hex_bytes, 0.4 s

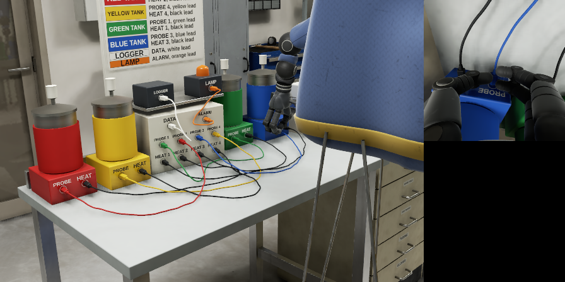R 245 533 1908, -10 98 19, -67 7 -74, 4, tips 0 -15 159, 15 11 159, -15 13 161. Base. Camera 575, -1 28 96, 100 3 0

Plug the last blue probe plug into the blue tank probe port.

7CA7F4810800800800FFF800800800800800800800800800800800800
